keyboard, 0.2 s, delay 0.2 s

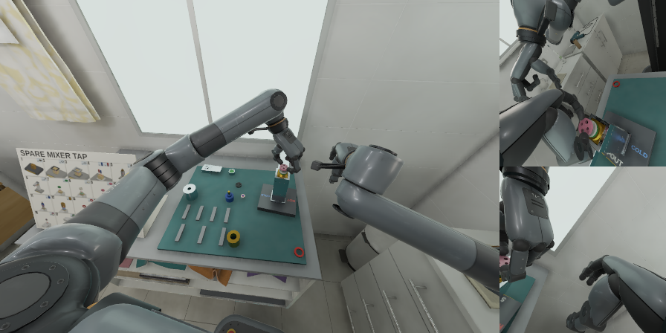R 263 354 377, 12 94 31, 34 -33 88, 65, tips 17 6 123, 27 87 125, 6 88 124, -13 41 67. L 125 396 427, 2 99 12, -75 -6 66, 12, tips 17 -26 108, 26 -64 109, 6 -45 64, -14 -42 56. Base. Head 15 43. Camera 597, 0 68 74, 100 0 0

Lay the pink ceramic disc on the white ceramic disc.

L> f5 x12
